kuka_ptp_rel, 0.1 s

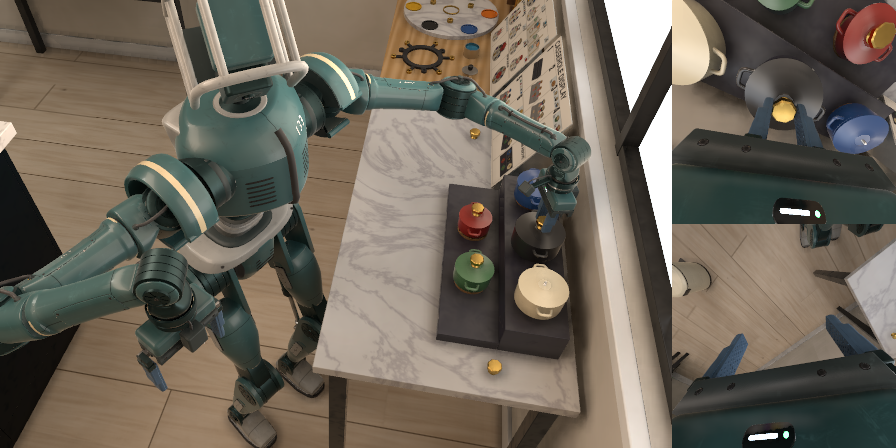R joints 50 93 -18 126 -68 115 -140, 274 -382 379, 0 0 -100, 0 100 0, 110. L joints 71 52 -65 66 75 -94 54, 546 426 188, 0 0 -100, -69 72 0, 31. Torso joints 460. Base. Camera 737 -598 1216, -41 52 -75, 78 63 1

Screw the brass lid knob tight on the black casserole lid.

R: PTP_REL {A1 -0.25, A2 0.77, A3 -0.55, A4 0.27, A5 -0.05, A6 -1.01, A7 -0.40}
L: PTP_REL {A1 0.76, A2 0.28, A3 -1.92, A4 -0.01, A5 1.05, A6 0.98, A7 -11.23}
L: GRIP(0.3)
SET_torso({t1 2.4})
